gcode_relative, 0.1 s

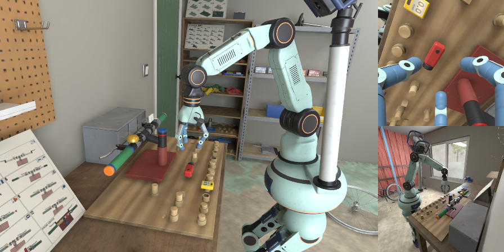R 406 224 1046, 2 1 -100, 100 -1 2, 57, tips 0 -37 147, 32 18 146, -32 18 147. Base. Camera 283 1038 1410, 14 -93 -34, -98 -17 5

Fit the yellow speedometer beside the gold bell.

G91 G1 X-18.4 Y11.4 Z-17.9
